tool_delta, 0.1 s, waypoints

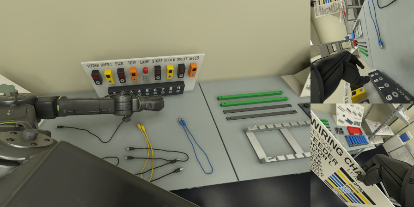R 759 261 -138, -16 98 -10, 80 19 56, 0, tips 13 33 104, 18 43 105, 3 43 104, -10 41 103, -23 41 92. L 12 524 383, 25 59 77, -95 0 31, 14, tips 13 -21 104, 13 -58 105, 5 -36 62, -9 -34 55, -18 -33 50. Base. Head 23 54. Camera 1533, 0 81 58, 100 0 0

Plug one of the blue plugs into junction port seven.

R500499499500500500501t501530483i498479488m501493496r501496498l501500500 L494470487507498505501t500500500i500500500m500500500r500500500l500500499 B500500500
